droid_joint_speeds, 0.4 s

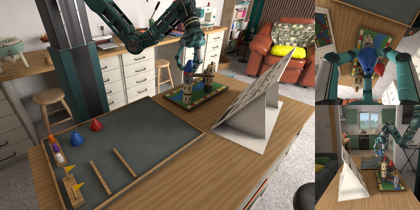R joints -20 34 99 -31 -103 -145, 549 108 195, 0 -1 -100, -86 51 0, 41, tips 0 -28 153, 27 15 152, -25 14 152. Torso joints 720. Base. Camera 829 -546 470, -47 68 -56, 83 56 -2

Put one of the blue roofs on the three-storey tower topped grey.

[-0.01, -0.01, -0.02, 0.00, 0.02, 0.02, 0.82, 0.000, 0.000, 0.000, 0.002, 0.000, 0.002, 0.000, 0.000, 0.000, 0.000, 0.000, 0.000, 0.000]
